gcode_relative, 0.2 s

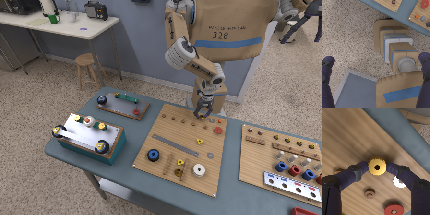R 280 -141 907, 0 0 -100, -21 98 0, 24, tips 0 -19 145, 0 21 146. L 282 202 1341, 0 0 -100, 0 -100 0, 126, tips 0 75 146, 0 -74 147. Base. Camera 915 -449 1653, -70 8 -71, 11 99 0

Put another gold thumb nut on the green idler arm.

T1 G91 G1 X0.1 Y0.5 Z5.3 A0.0 B0.0 C0.0 S8.6
